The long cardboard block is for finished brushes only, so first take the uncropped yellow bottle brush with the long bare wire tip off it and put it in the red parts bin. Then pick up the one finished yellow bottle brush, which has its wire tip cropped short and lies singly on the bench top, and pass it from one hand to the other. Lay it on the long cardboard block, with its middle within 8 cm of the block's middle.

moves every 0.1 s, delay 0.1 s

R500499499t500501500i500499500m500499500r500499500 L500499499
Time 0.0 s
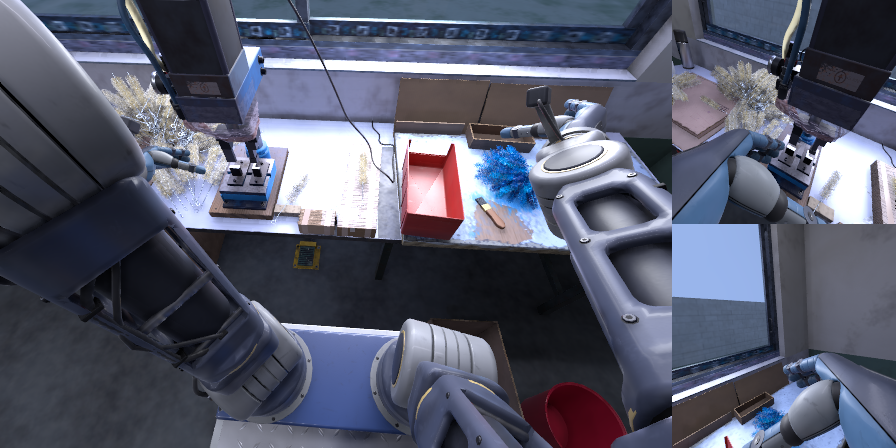C555 R576566343489551585593475527081t513490603i518589604m503590605r489590602e527532223 L425602358571556543564474428081t513510603i518411604m503411605r489410602e459522277

R497504504499499500500t500511501i500488501m500488500r500488500
R493511511497498501500i500487501
R487519519494497501500t500507501i500494501m500489500r500489500
R481527526492495501500t500505500i500497500
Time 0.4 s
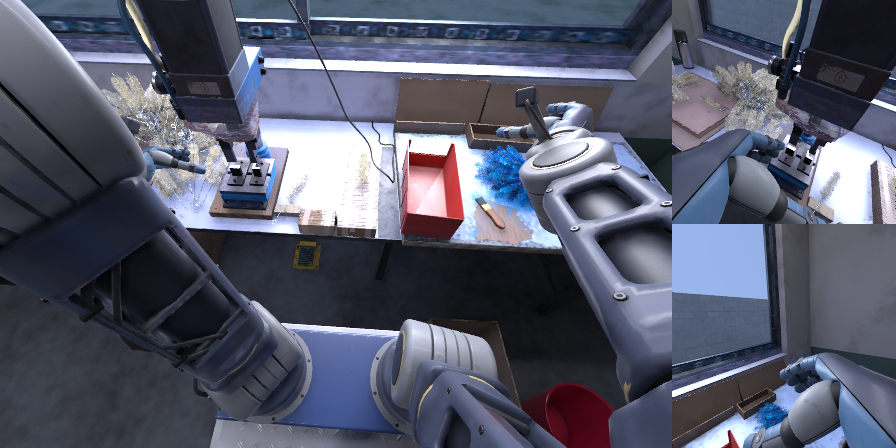C555 R573571348486555582592477531066t513500604i518577606m503578605r489578602e528529228 L425601358571556543564474428081t513510603i518411604m503411605r489410602e459522277

R477532529492495501500t500506501i500497500m500499500
R475533529492495502500t501517500i500490500m500497500
R474534527493497503500t500505500i500499500
R473534526494498503500t501515499i500493500m500494500
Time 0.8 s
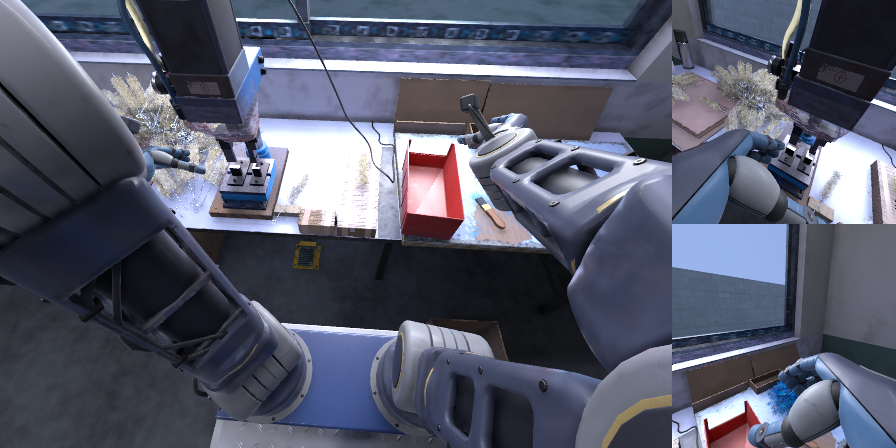C555 R563584359480563575590483539052t513509605i518572606m503576605r490576602e532525240 L426601358571556543564474428081t513510603i518411604m503411605r489410602e459522277

R472534525494500503500t499492500i500504500m500501500
R472534525495502504500
R472534525496504504500t499489500
R471534526497506503500t500495499
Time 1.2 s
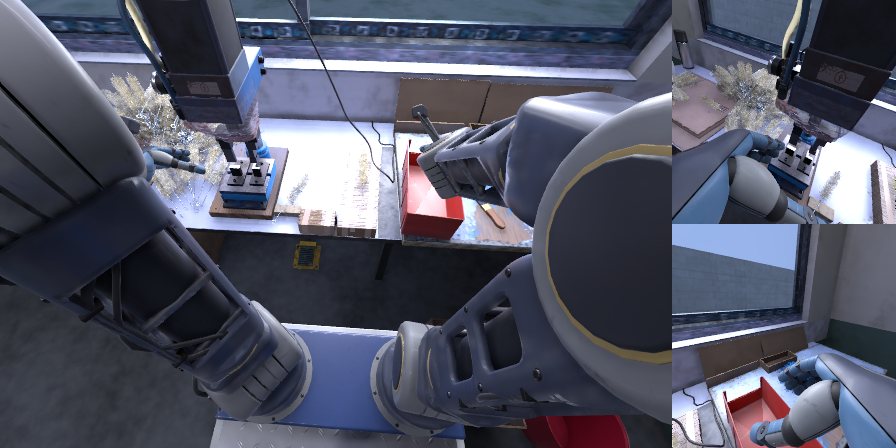C555 R549601372477568569592492538058t512505605i518575606m503575605r490576602e535521266 L426601358571556543564474428081t513510603i518411604m503411605r489410602e459522277

R471534526497508503500
R471534525497509503500
R472535525498509501500
R473535525498509499500
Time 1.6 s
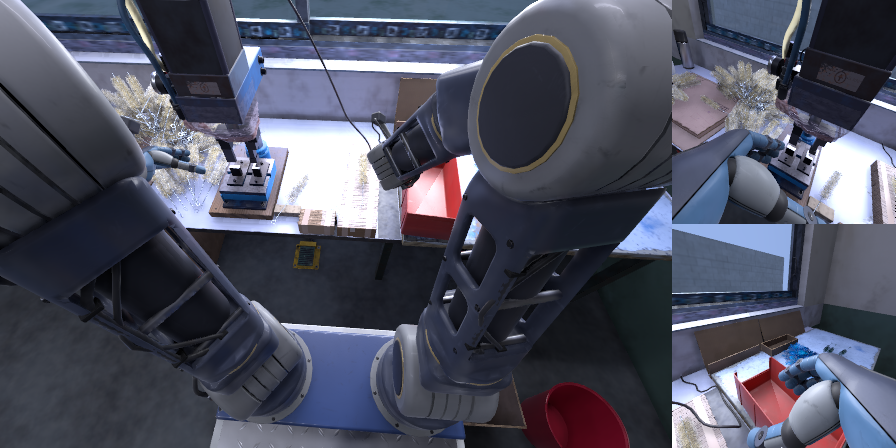C555 R538615382483571569596496528060t512503604i518575606m503576605r490576602e535524286 L425602358571556543564474428081t513510603i518411604m503411605r489410602e459522277

R474535524497509498500
R476536524497510498500
R479537523498510497500
R482537522498510495500
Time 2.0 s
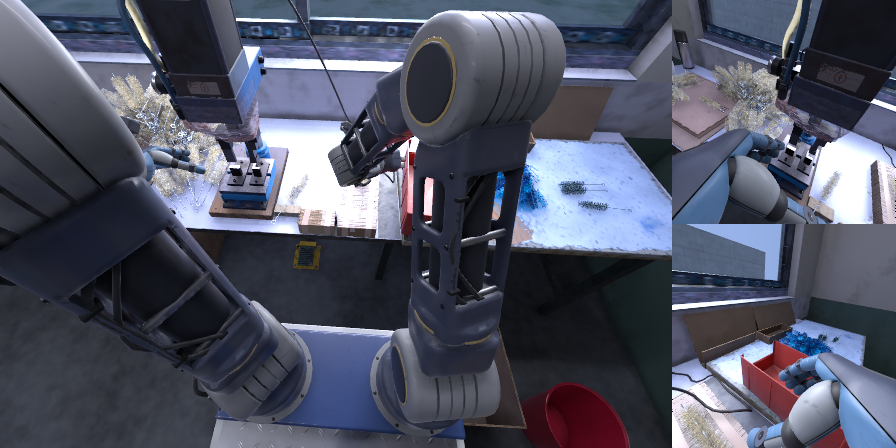C555 R527634394497574567599494512060t512503604i518575606m503576605r490576602e528538316 L425601358571556543564474428081t513510603i518411604m503411605r489410602e459522277

R485535519498510494500
R488533516499509494500
R492528512500508495500
R494522508500506496500
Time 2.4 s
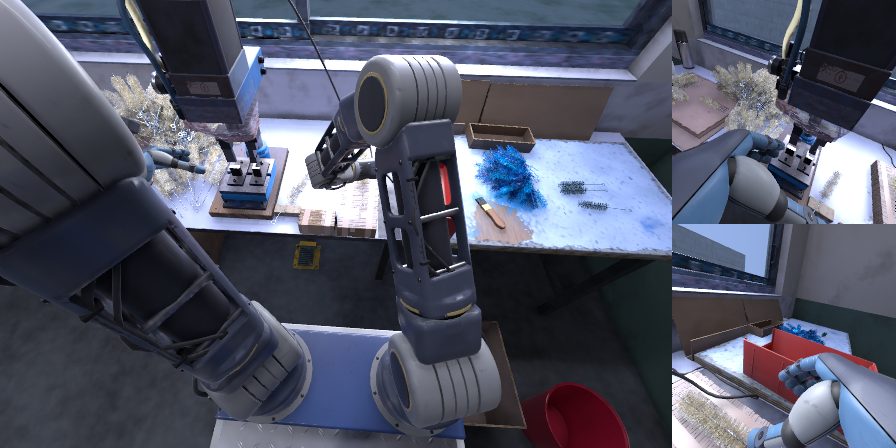C555 R522648402513575565599485498060t512503604i518575606m503576605r490576602e519554332 L425602358571556543564474428081t513510603i518411604m503411605r489410602e459522277

R496513504500504497500
hold
R500500499
hold
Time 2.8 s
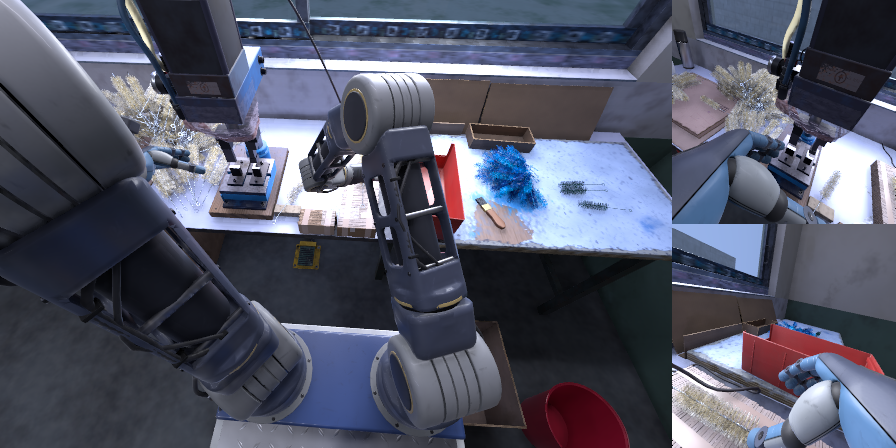C555 R521652403517575564598482494060t512503604i518575606m503576605r490576602e516558335 L425601358571556543564474428081t513510603i518411604m503411605r489410602e459522277

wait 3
R501498499
hold
hold
R500500500t500502500i500501500m500499500
R501505506t500504500r500498500
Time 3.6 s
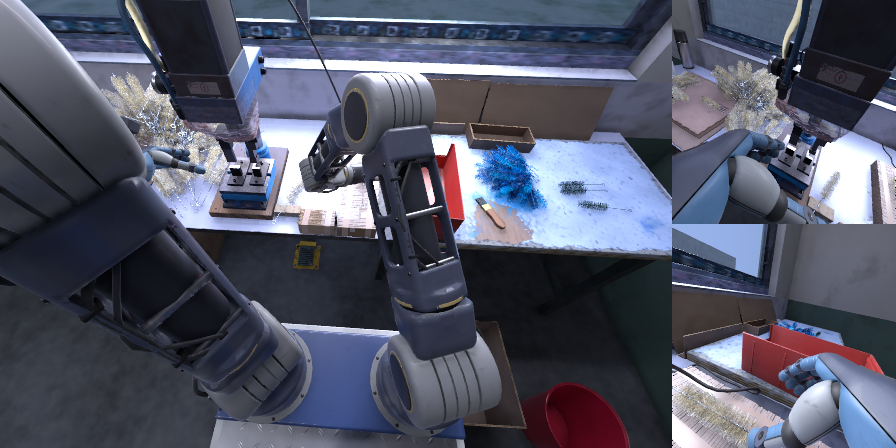C555 R521652403517575564598482494060t512503604i518575606m503576605r490576602e516558335 L426601358571556543564474428081t513510603i518411604m503411605r489410602e459522277

R502512512t501512500i500496500m500497500
R502519519t500504500i500500499m500499500
R502523522t500510500i500495500m500496500
R502524519t500494500i500500499m500500499
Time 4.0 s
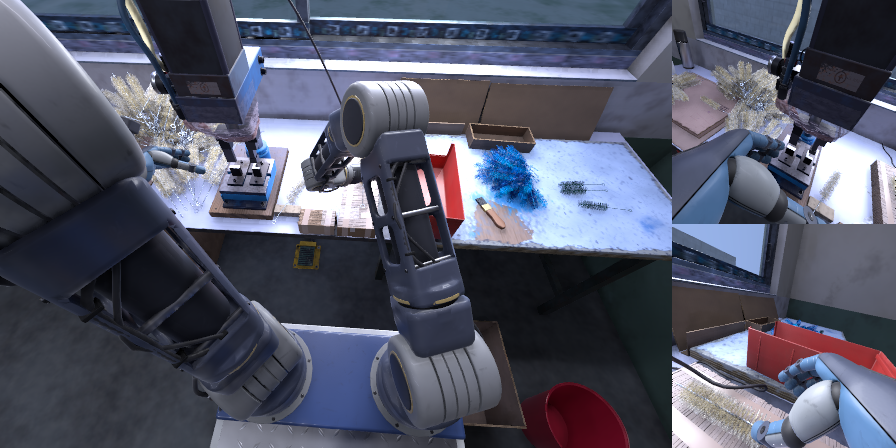C555 R521657408517575564598482494050t513511604i518574606m503574605r490574602e516564339 L426601358571556543564474428081t513510603i518411604m503411605r489410602e459522277

R501521514t500494500m500501500
R501516510i500501500m500501500
R501512506
R500506502
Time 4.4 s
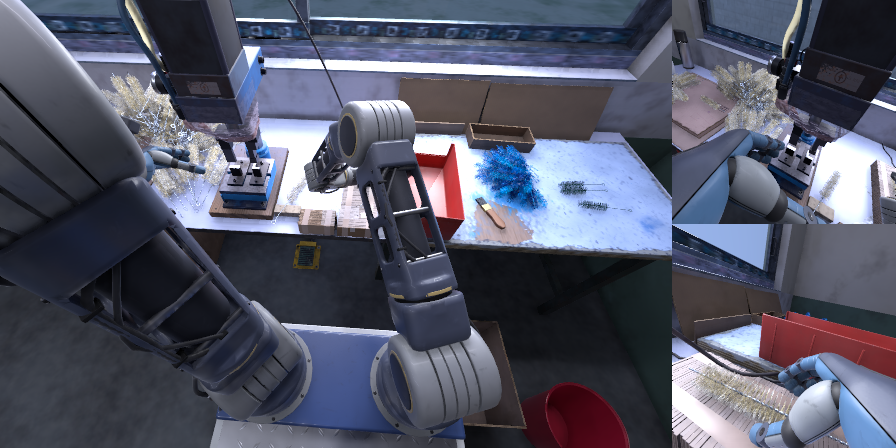C555 R522667416517575564598482494055t513506605i518573605m503574605r490574602e515575344 L426601358571556543564474428081t513510603i518411604m503411605r489410602e459522277

hold
R500499499
hold
Rt500505500i500495500m500495500r500495500
hold
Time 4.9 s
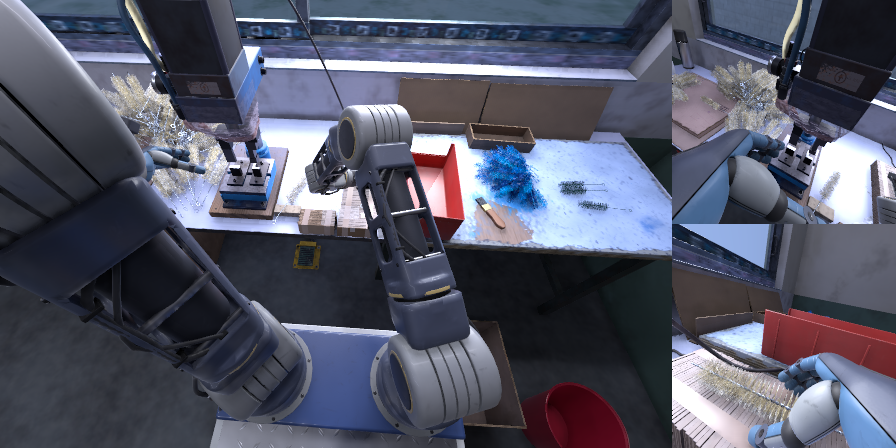C555 R522668416517575564598482494054t513506604i518573605m503572605r490573602e515575345 L425601358571556543564474428081t513510603i518411604m503411605r489410602e459522277

Rt500505500i500495500m500495500r500495500
Rt500505500i500495500m500495500r500495500
Rt500504500i500495500m500495500r500495500
Rt500504500i500495500m500495500r500495500
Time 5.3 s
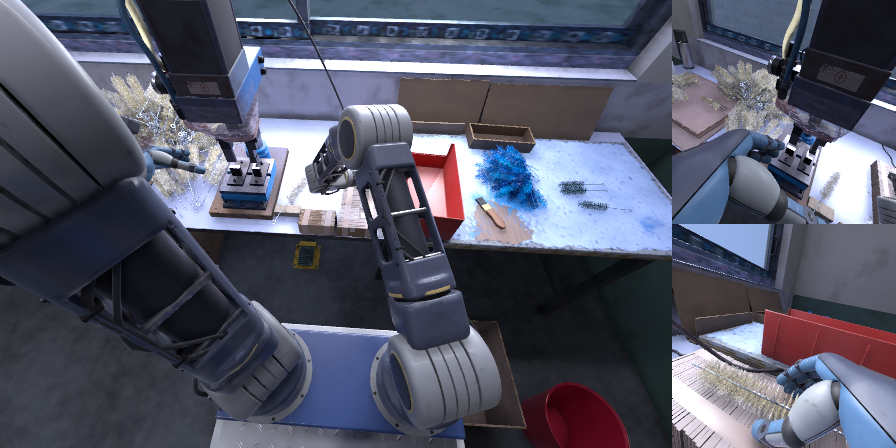C555 R522668416517575564598482494041t513512604i518566605m503566605r490568602e515575345 L426601358571556543564474428081t513510603i518411604m503411605r489410602e459522277

Rt500504500i500495500m500495500r500495500
Rt500504500i500495500m500495500r500495500
Rt500504500i500495500m500495500r500495500
Rt500504500i500495500m500495500r500494500
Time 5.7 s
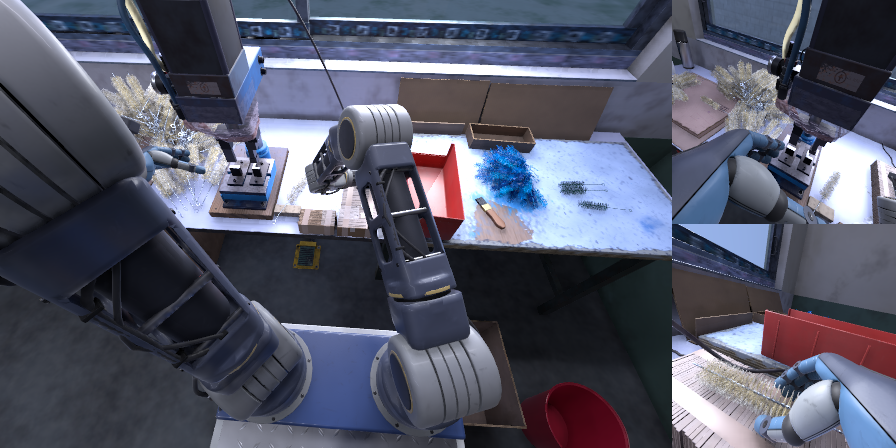C555 R522668416517575564598482494033t513516605i518561605m503561605r490565603e515575345 L425601358571556543564474428081t513510603i518411604m503411605r489410602e459522277

R500499498t500499500i500499500m500495500
R498491492t500501500i500499500m500499500r499493499
R497480486t500508499i500495499m500499499r499492500
R499466484501500502500t501515497i500492498m500498499r500493500
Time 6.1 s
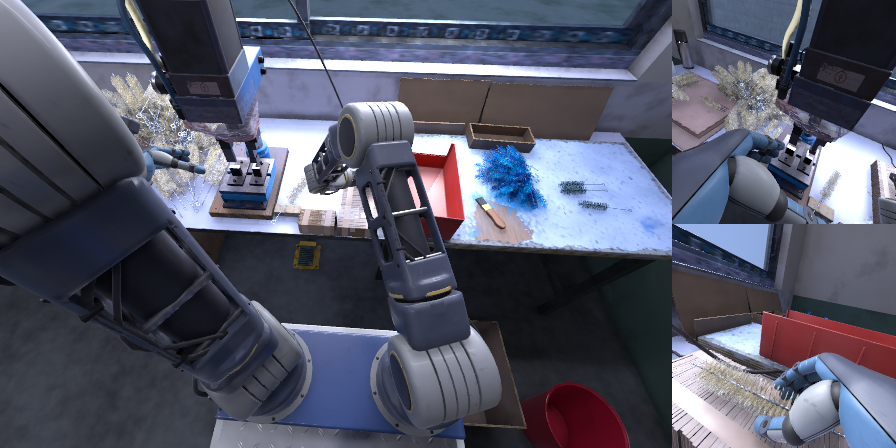C555 R521664413517575564598483494031t513515605i518559606m503558605r489558602e515571342 L425601358571556543564474428081t513510603i518411604m503411605r489410602e459522277

R502456484501500504500t500513497i500493498
R507451487501499505500t501513497i500492498m500497499
R514451490501499507500m500496499
R526458492502499509500
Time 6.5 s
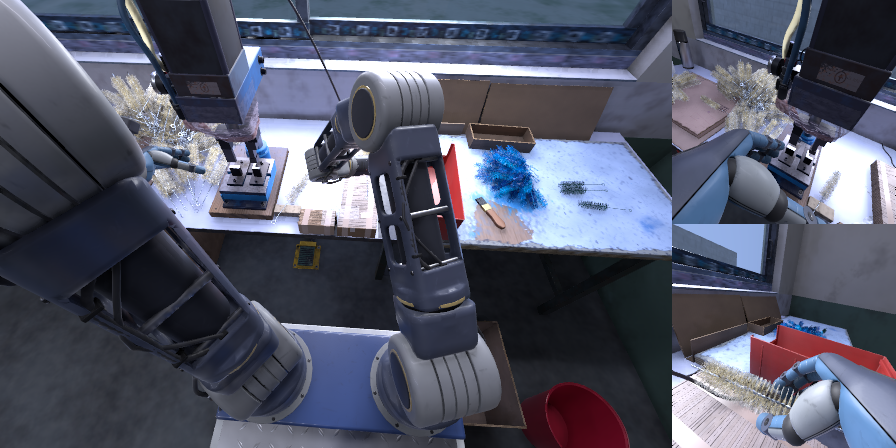C555 R524645408510575566599490495028t513518604i518559605m503558605r490554603e521553332 L425602358571556543564474428081t513510603i518411604m503411605r489410602e459522277

R538467493502499510500
R547481495502499511500
R552493496502498511500
R554500496502498511500
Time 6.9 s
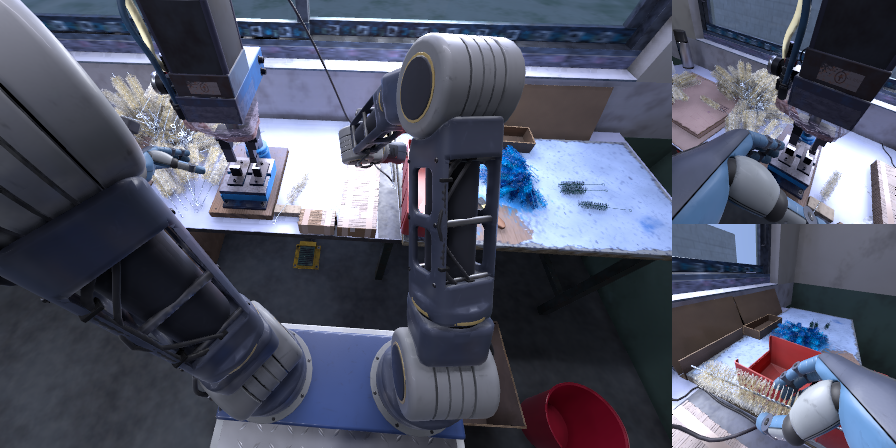C555 R543636406497573568600507497028t513518604i518559605m503558605r490553603e535541322 L425601358571556543564474428081t513510603i518411604m503411605r489410602e459522277

R553501496502499511500
R549501496502499510500
R545501497502499509500
R536501497502499507500
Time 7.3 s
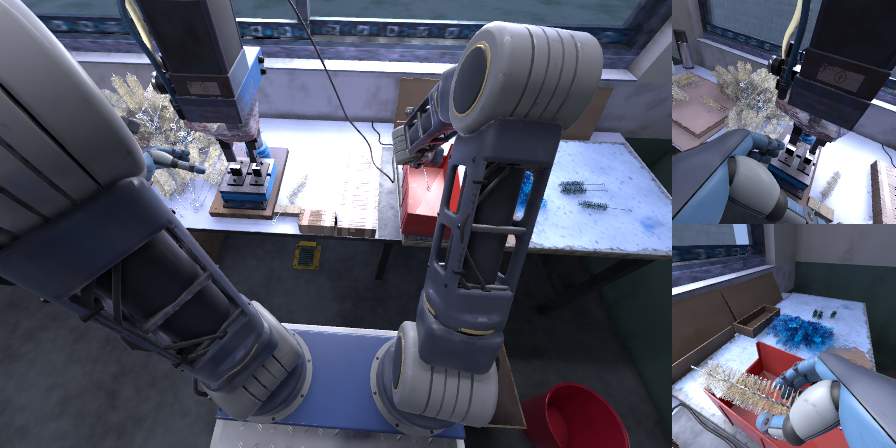C555 R564637405485570570598522500028t513518604i518559605m503558605r490553603e547539317 L425601358571556543564474428081t513510603i518411604m503411605r489410602e459522277

R526500498501499505500
R514499498
R504499499500500501500
R500499499
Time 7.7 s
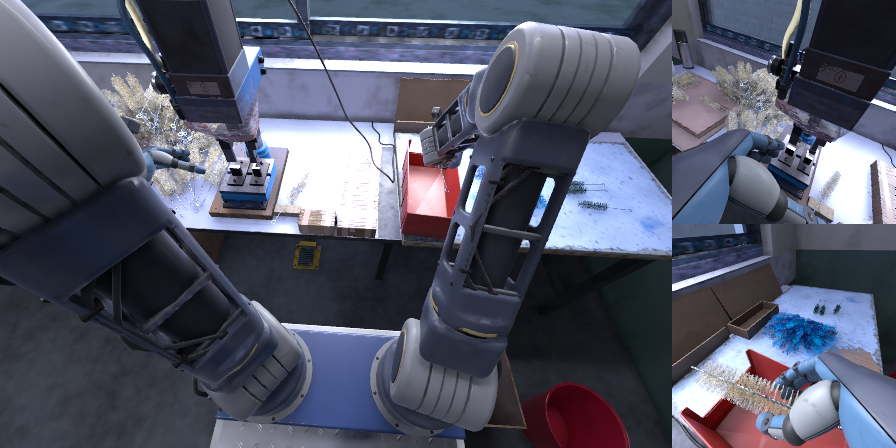C555 R571636408481569570596527500028t513518604i518559605m503558605r490553603e551538320 L426601362571556543564474428081t513510603i518411604m503411605r489410602e459521281

hold
R500501499
R500510498499499500500
R500521496498499500500
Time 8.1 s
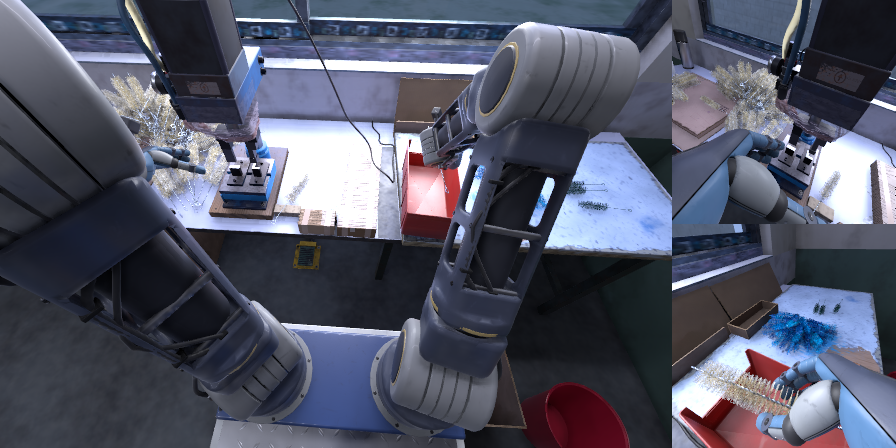C555 R571638408480569570596527501028t513518604i518559605m503558605r490553603e551539321 L426601362571556543564474428081t513510603i518411604m503411605r489410602e459521281

R499531495497499500500
R499537495496499500500
R499540494496499501500
R499538494496499501500e514523519
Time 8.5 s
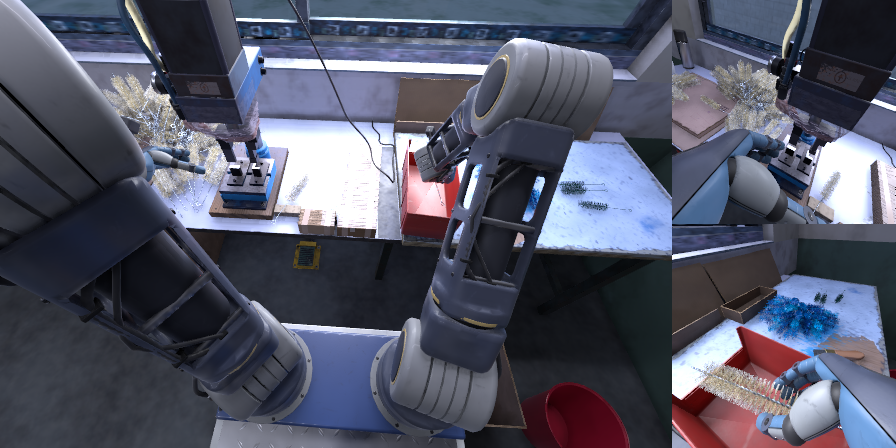C555 R571654406479573565596527501028t513518604i518559605m503558605r490553603e555547329 L426601362571556543564474428081t513510603i518411604m503411605r489410602e459521281

R499533495497500500500
R500527496498500500500
R499520496
R500514496
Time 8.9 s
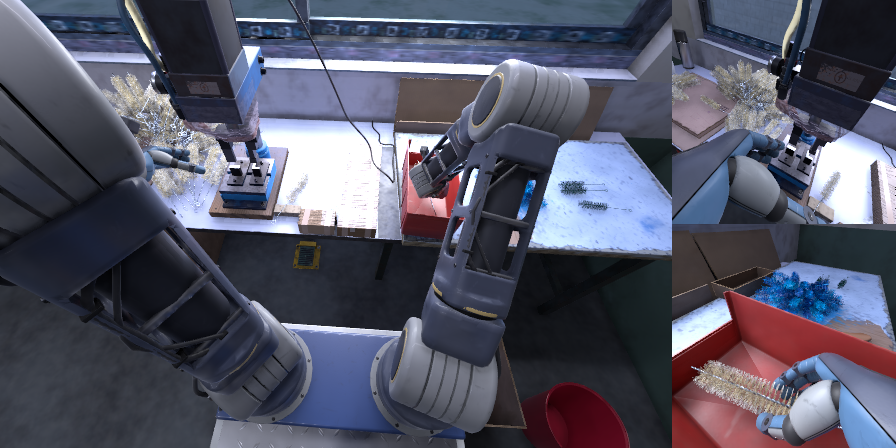C555 R571664401479575563596528499028t513518604i518559605m503558605r490553603e559552331 L425598360571556542563474427081t513510603i518411604m503411605r489410602e457518278

R500507498
hold
hold
hold
R500499498t501506499i499496499m500498499 L505506504497499501500t500489501i500512501m500512500r500512500
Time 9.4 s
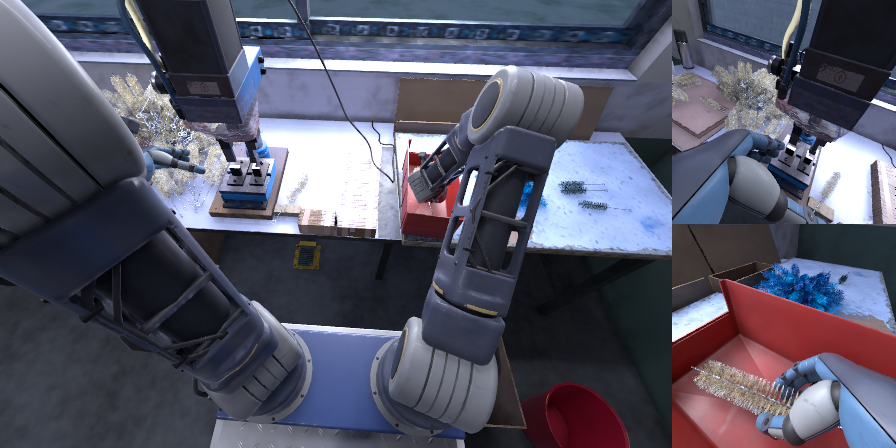C555 R571666400479575563596528499028t513518604i518559605m503558605r490553603e559553332 L425598360571556542563474427081t513510603i518411604m503411605r489410602e457518278

Rt500499500i500499500m500499500 L512513509493499501500
R500499498t500498500i500502500m500502500r500502500 L518519514490497502500t500493501i500511500m500512500r500511500
R500497497t500496500i500504500m500505500r500505500 L521522517488495504500t500496500m500505500
R500487497502499501500t500491500i500512500m500512500r500512500 L523523518489494505500t500496500m500501500r500503500
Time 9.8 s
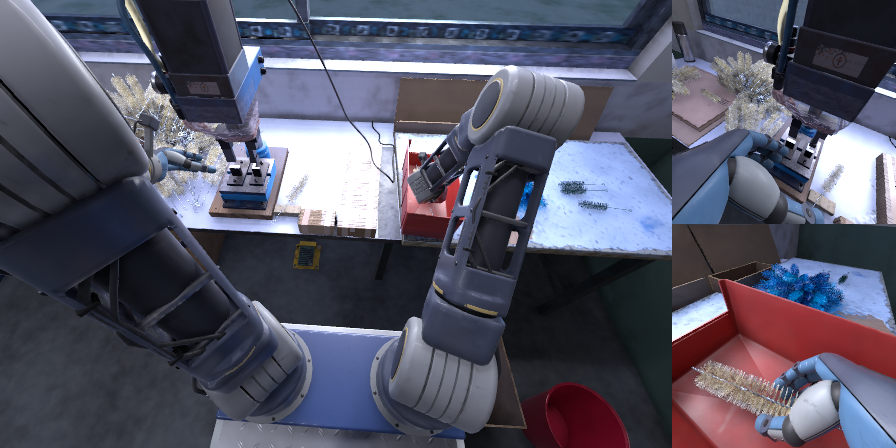C555 R571666400479575563596528499032t513515604i518560605m503559605r490554603e559553332 L431605365568563537566468432065t513501605i518424605m503423605r489422602e458519281

R500475498503498502500t500489500i500513500m500514500r500516500 L524523518490492504500t500484500i500507501m500503500
R500462498504498502500t500493500i500509500m500510500r500512500 L523522518492490504500t500497500i500502500m500502500r500501500
R500452498506498503500r500509499 L522522518494489504500t500501500i500499500m500501500
R498448497507496503500 L522522516496488503500m500499500
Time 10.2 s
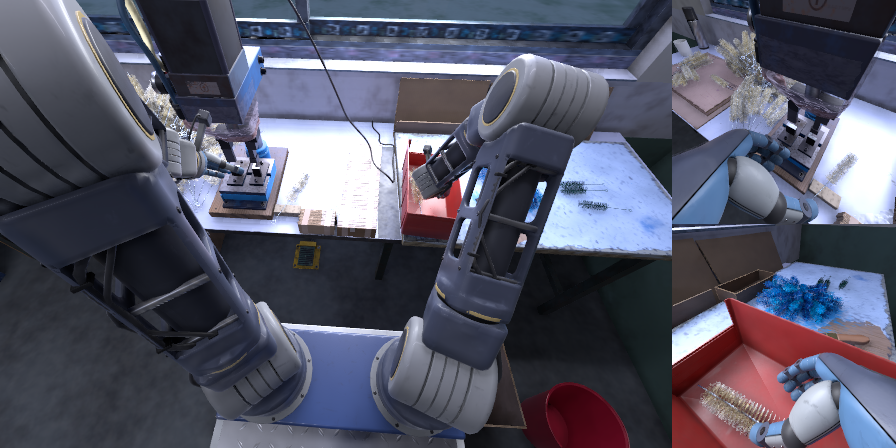C555 R571653399476571566595530502054t513506604i518572606m503572605r490569603e559542322 L441615373559572536576464447053t513492605i518428606m503425605r490424602e458519287

R494449495506493503500 L521522515497488502500
R486458493505488501500 L520523515497489502500
R479468491504484498500 L520523515498489503500
R476479489502482497500 L519523514499490505500
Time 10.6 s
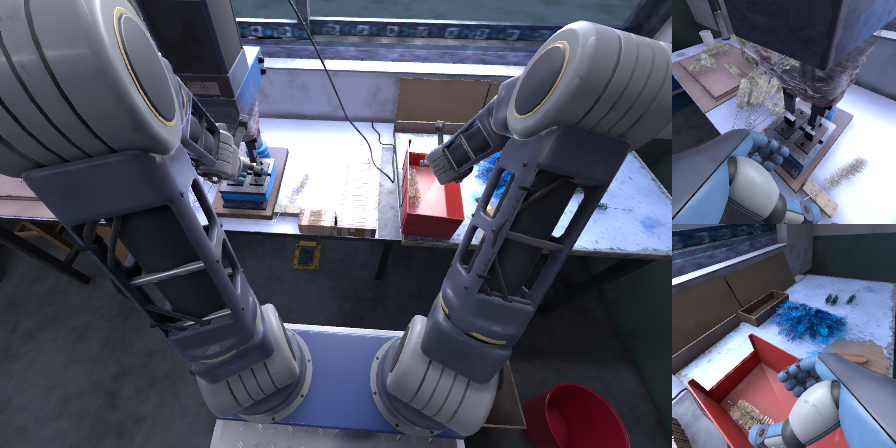C555 R566633397465565568593531518054t513506604i518573606m503573605r490573602e557532308 L450626381550576542586464462059t513496605i518425605m503424605r490424602e458522298

R474486489501482497500 L516522514501492506500
R474490489501482496500 L514522514503494507500
R474491489501482496500 L512521514503496508500
R474493489502482496500 L509520513504498508500
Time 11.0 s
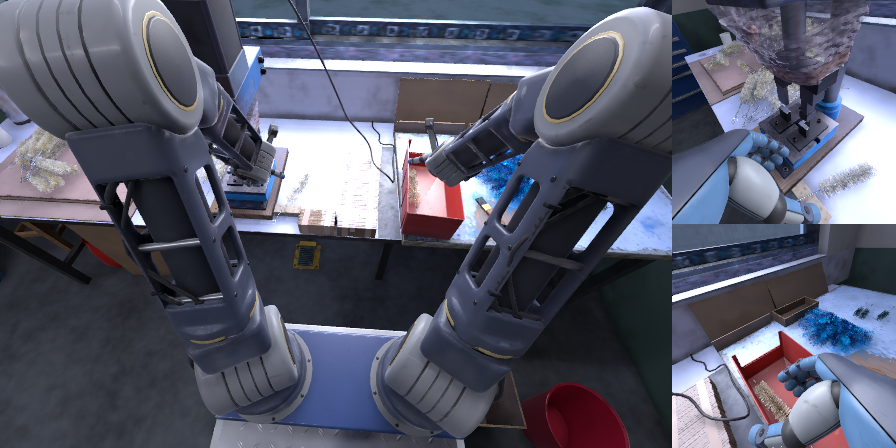C555 R556628393453566559588526540054t513506604i518573606m503573605r490573602e558529302 L456635387539579547592472471059t513496605i518425605m503424605r490424602e456526308

R474493489502482496500 L507520512505499509500
R474493489502482497500 L505521511505501510500
R473494489502482497500 L504521510506502511500
R473495489503482497500 L502522508506503511500
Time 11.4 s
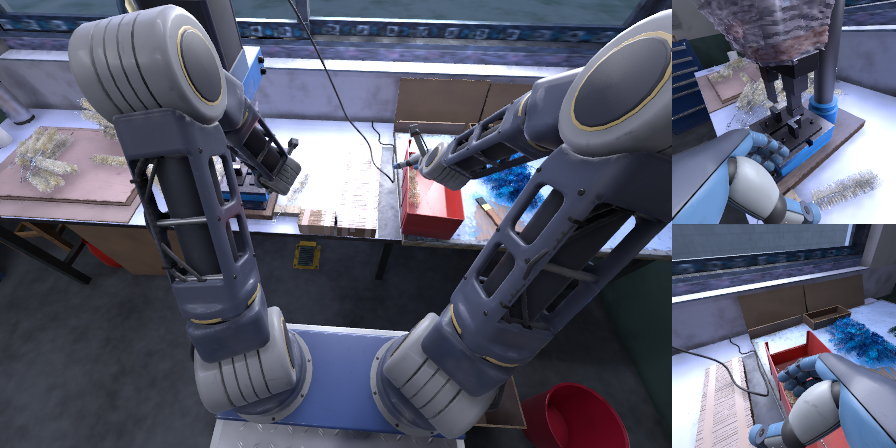C555 R542625388442568545573519566054t513506604i518573606m503573605r490573602e562528297 L459646393526580554595489471059t513496605i518425605m503424605r490424602e456537325

R474494490503482497500 L500522507506505512500
R474494490503483497500 L500522505506505512500
R474495490503483497500 L500520504506505511500
R474496489504482497500 L501516502505505509500
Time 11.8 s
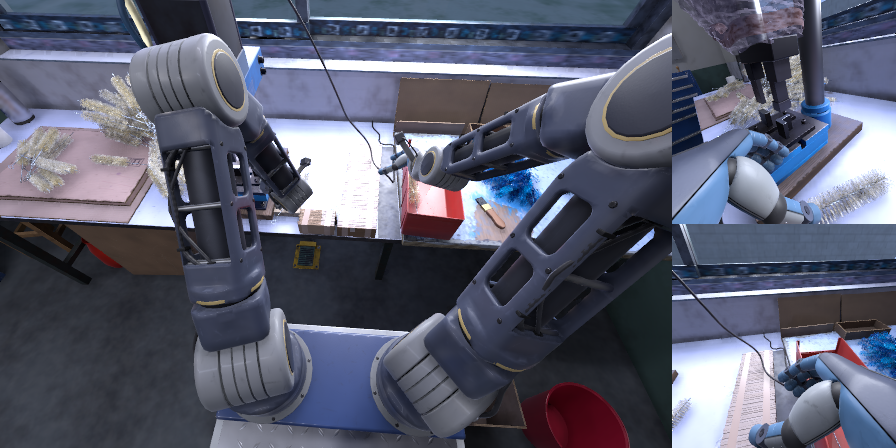C555 R532623384436569533556514581054t513506604i518573606m503573605r490573602e565528295 L459654396517579559593506465059t513496605i518425605m503424605r490424602e457545335

R474496489504482497500 L501511501504504506500
R473496489504482497500 L501506500502502503500
R473496490504482497500
R476496490503484498500
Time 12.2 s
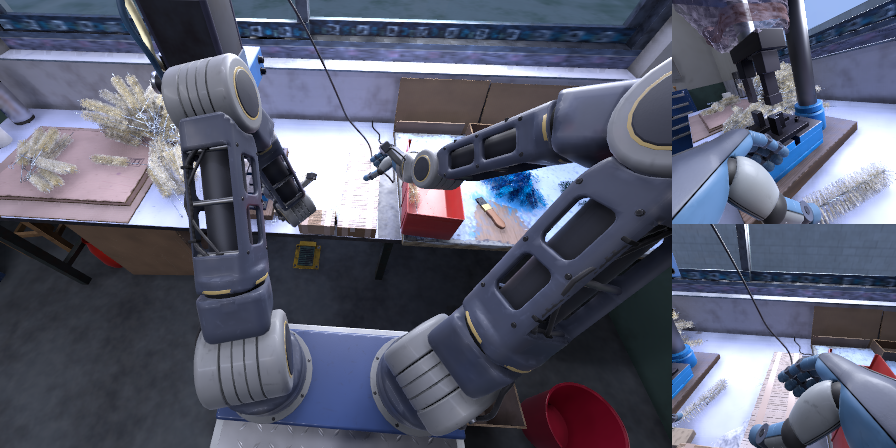C555 R519622378432571517530505595054t513506604i518573606m503573605r490573602e572531295 L459660397513577562590517460059t513496605i518425605m503424605r490424602e458553341

R479496491503485498500
R482497493503488499500
R487498495502492499500
R493498497501495499500
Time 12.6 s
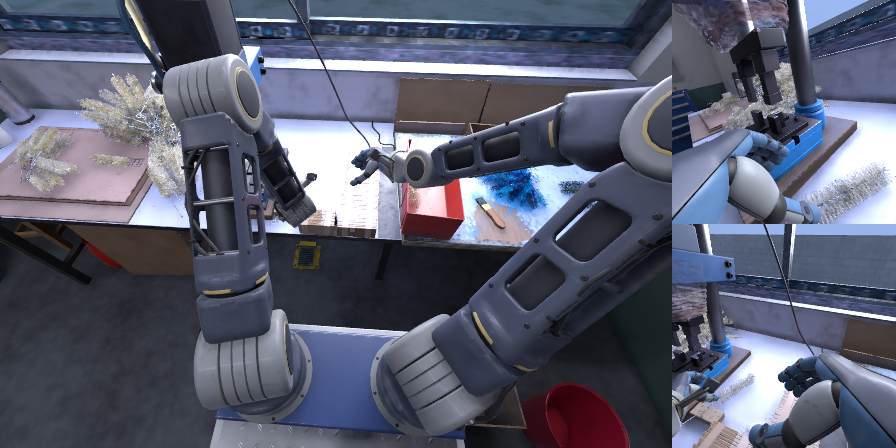C555 R511621375432573507512501599054t513506604i518573606m503573605r490573602e576534296 L459660397513577562590517460059t513496605i518425605m503424605r490424602e458553341

R498499498
hold
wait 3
R499499499 L499499498
L499498498
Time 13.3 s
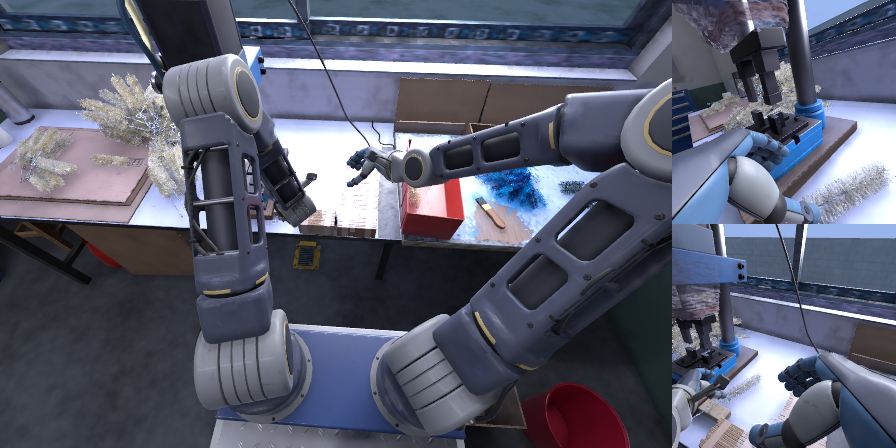C555 R509620375432573505507500600054t513506604i518573606m503573605r490573602e577535297 L459660397513577562590517460059t513496605i518425605m503424605r490424602e458553341

hold
hold
hold
L503506505t500498500i500502500m500501500r500502500
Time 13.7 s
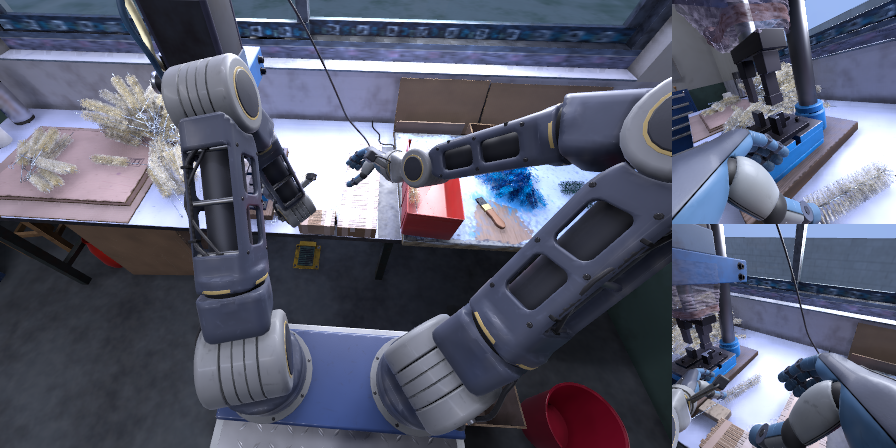C555 R509620375432573505507500600054t513506604i518573606m503573605r490573602e577535297 L459660397513577562590517460059t513496605i518425605m503424605r490424602e458552341

L506514511t500490500i500507500m500503500
L508520516t500496500i500503500m500502500
L509523518500501500500t501487499i500507500m500505499
L508523516t500504500i500497500m500500499
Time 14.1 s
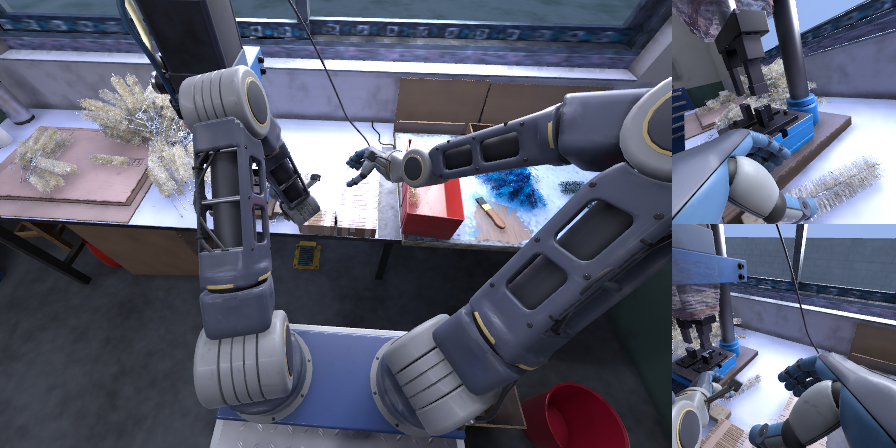C555 R509620375432573505507500600054t513506604i518573606m503573605r490573602e577535297 L462668404513577562590517460049t513490605i518430605m503427605r490426602e460561347

L506520512m500499500
L504516508
L502512505
L501506502
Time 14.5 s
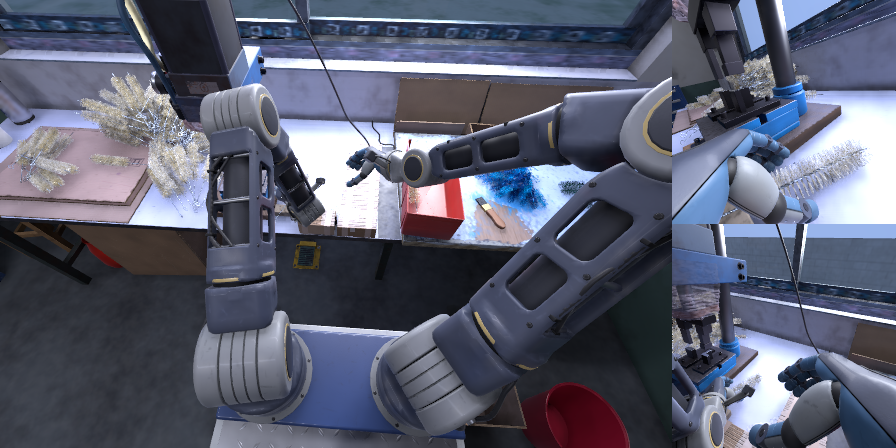C555 R509620375432573505507500600054t513506604i518573606m503573605r490573602e577535297 L464676408513577562590517459055t513494605i518427605m503426605r490426602e461569351

hold
hold
Lt500497500i500505500m500505500r500505500
L500499499
Li500505500m500505500r500505500
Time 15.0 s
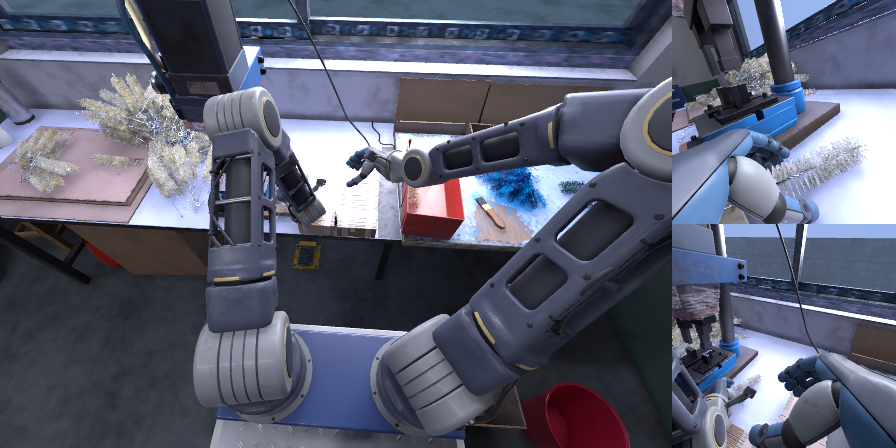C555 R509620375432573505507500600054t513506604i518573606m503573605r490573602e577535297 L465676408513577562590517459052t513493605i518429605m503428605r490428602e462569352

Lt500497500i500505500m500505500r500505500
Lt500497500i500505500m500505500r500505500
Li500505500m500505500r500505500
Lt500497500i500505500m500505500r500505500
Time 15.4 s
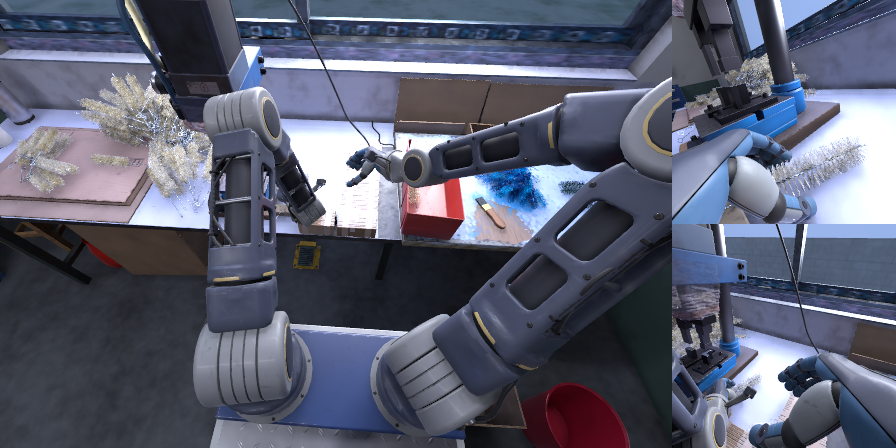C555 R509620375432573505507500600054t513506604i518573606m503573605r490573602e577535297 L465676408513577562590517459042t513490605i518436605m504435605r490435602e462569352

Lt500496500i500505500m500505500r500505500
Lt500496500i500505500m500505500r500505500
Lt500495500i500505500m500505500r500505500
Lt500495500i500505500m500505500r500505500
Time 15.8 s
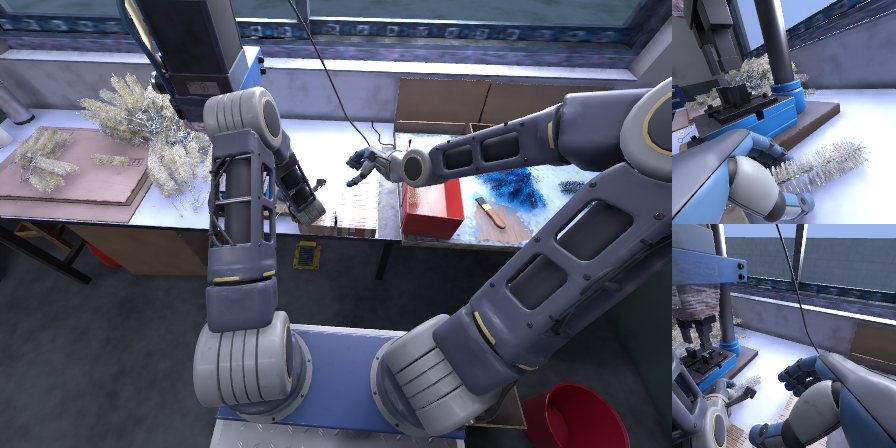C555 R509620375432573505507500600054t513506604i518573606m503573605r490573602e577535297 L465676408513577562590517459032t513486605i518441605m504441605r490441602e462569352

Lt500497500i500501500m500505500r500505500
L500497499t500499500m500505500r500505500
L500487497500502500500t500494499i500503499m500501500r500505500
L501475494500505500500t501487497i500508498m500502499
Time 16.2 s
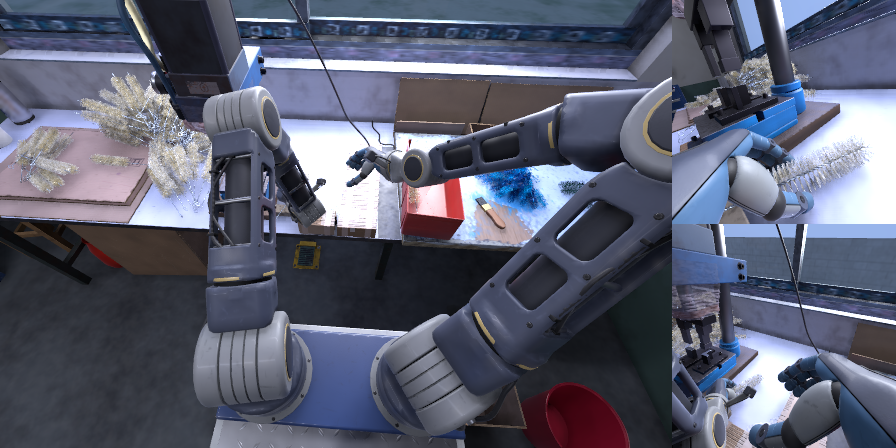C555 R509620375432573505507500600054t513506604i518573606m503573605r490573602e577535297 L465675408514577562590517459030t513486605i518442606m503445606r490446602e462569352

L502463490501510499500t501480495i500511497m500503498e489467480
L503457487502513499500t501479495i499512497m500505498e485462474
L505460485504516500500i499513497m500506498r500501500
L507467484505517500500
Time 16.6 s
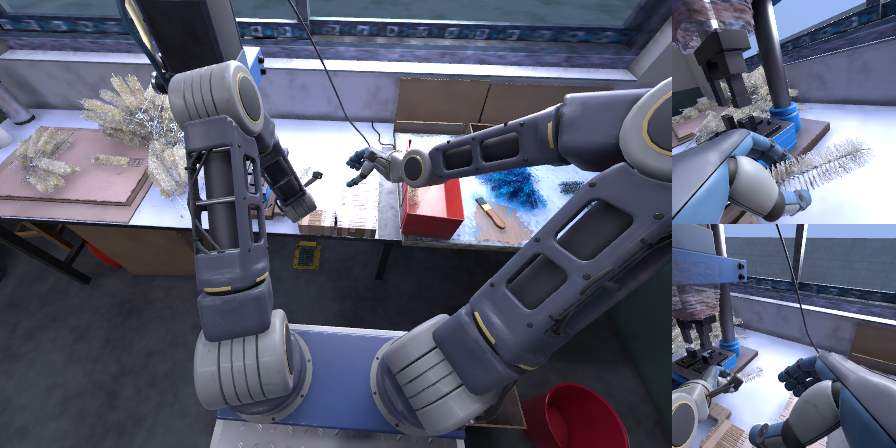C555 R509624378432573504506500600054t513506604i518573606m503573605r490573602e578538301 L466661405525575561581518444027t512482604i518442606m503444605r490449602e457555343

L507474484506517500500t502481495
L507478485507518501500
L508481485506518501500
L508483484504518500500
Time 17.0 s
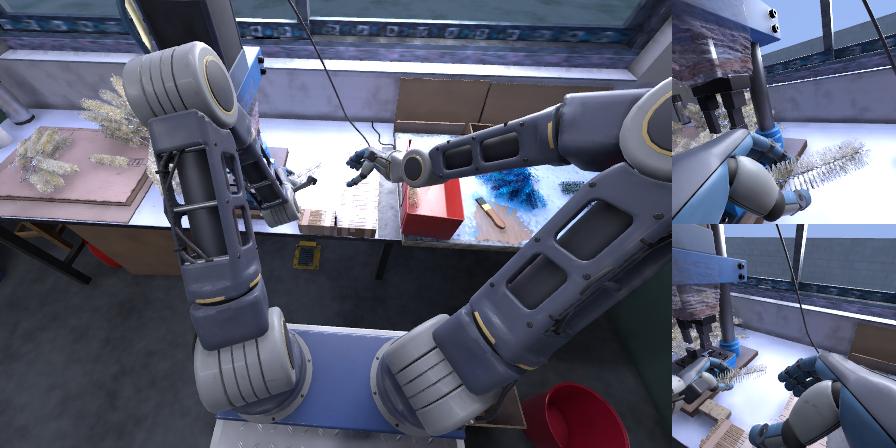C555 R509623378432573504506500600054t513506604i518573606m503573605r490573602e578538301 L470651399540570559563525427026t512482604i518442606m503444605r490449602e451549336

L508485484501518499500
L508486485499519499500
L508487485498519498500
L508488485496518498500
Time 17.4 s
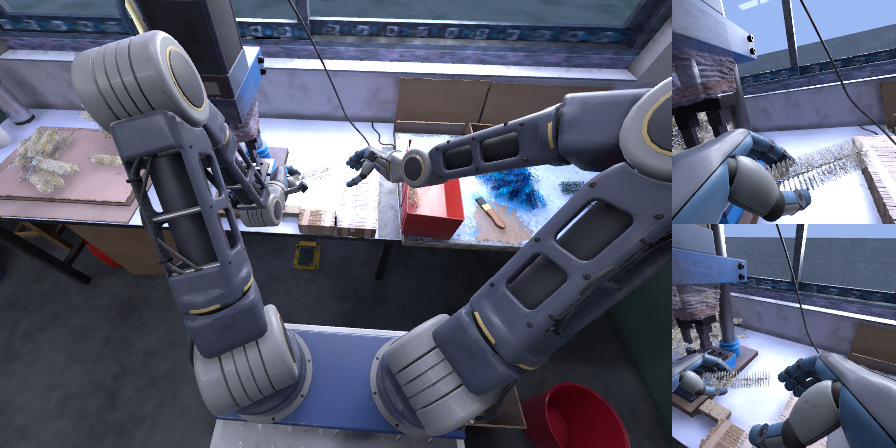C555 R509623378432573504506500600054t513506604i518573606m503573605r490573602e578538301 L474645392556570545541524412026t512482604i518442606m503444605r490449602e445543328

L509489486495518498500
L509490486494517498500
L509490487492517498500
L508491487492517498500
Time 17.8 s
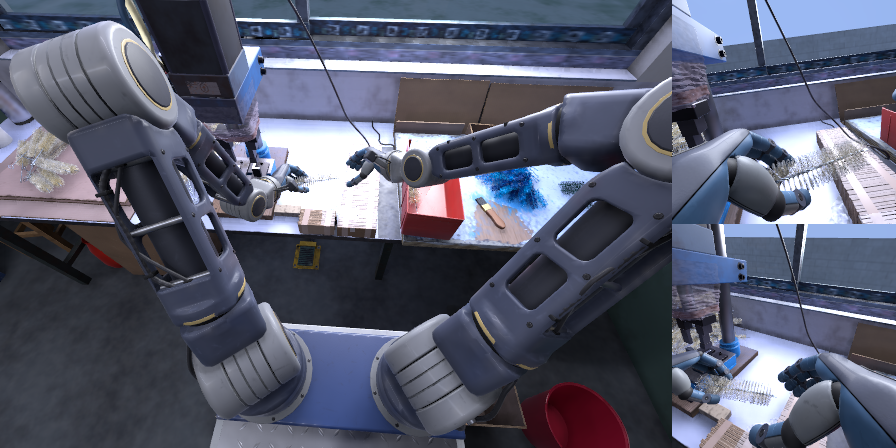C555 R509623378432573504506500600054t513506604i518573606m503573605r490573602e578538301 L479641385567571522518514403026t512482604i518442606m503444605r490449602e441539319

L507493488492515498500
L507494489492514499500
L506495491494511499500
L504497493495508499500
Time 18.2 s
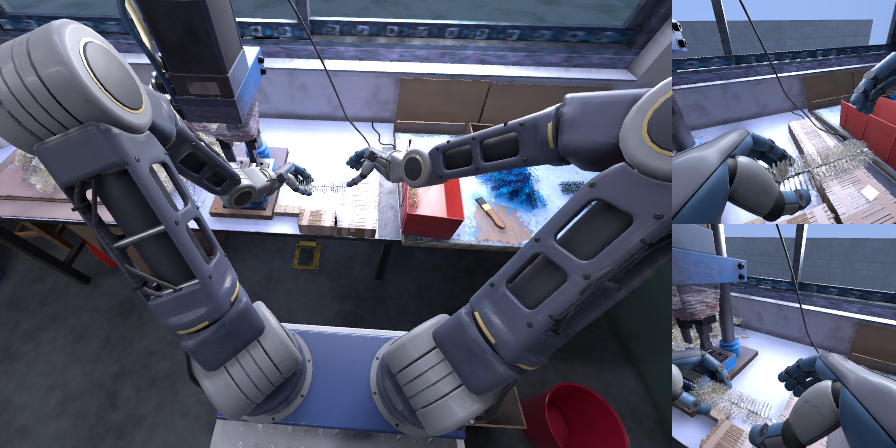C555 R509623378432573504506500600054t513506604i518573606m503573605r490573602e578538301 L482638380571571500498503400026t512482604i518442606m503444605r490449602e437538315

L502498496
hold
L500499499500501500500
hold
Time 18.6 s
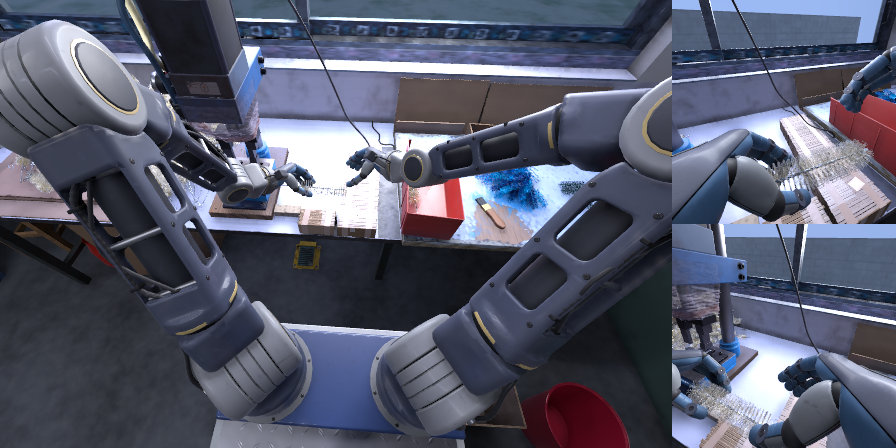C555 R509623378432573504506500600054t513506604i518573606m503573605r490573602e578538301 L482638379571570495494500400026t512482604i518442606m503444605r490449602e436538315

hold
R494505499500501499500
R487512499500503498500
R481517498500504497500
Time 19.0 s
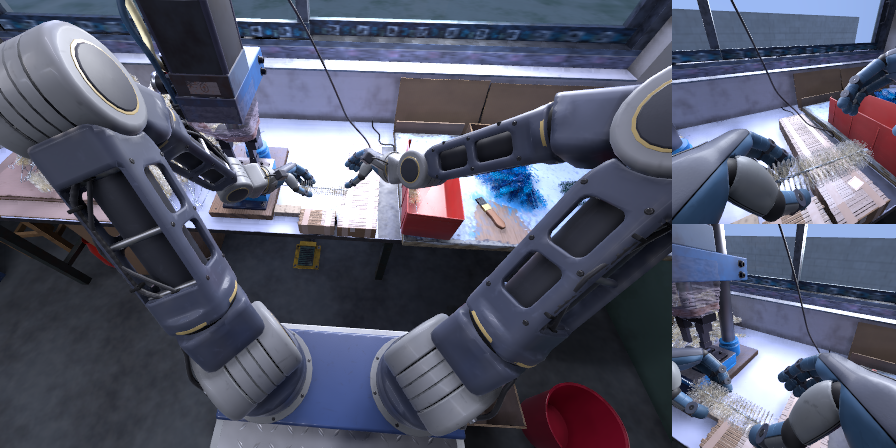C555 R506626378433574505508500600054t513506604i518573606m503573605r490573602e573536304 L482638379571570495494500400026t512482604i518442606m503444605r490449602e436538315

R479520498500504497500
R481519499500504497500
R485517500
R489514500500501499500
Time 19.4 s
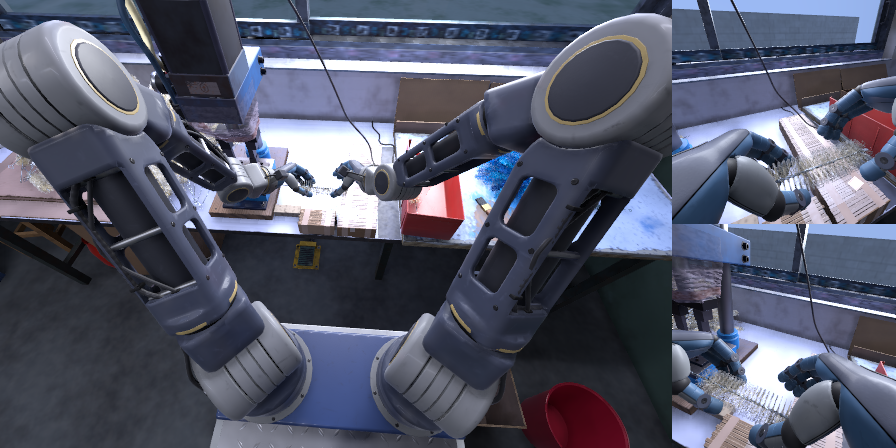C555 R499635374436577508512500599054t513506604i518573606m503573605r490573602e561536307 L482639376571570495494500400026t512482604i518442606m503444605r490449602e436538311

R493510500 Lt503482496i500514496
R496505499
hold
hold
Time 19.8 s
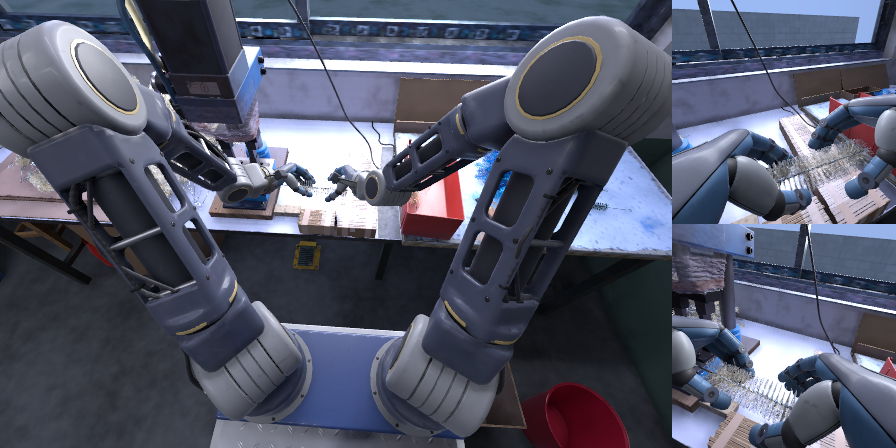C555 R496639374436577508513500599054t513506604i518573606m503573605r490573602e557538312 L482639375571570496494500400026t513482605i518442606m503445605r490449602e436538311

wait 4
R501498499
hold
hold
hold
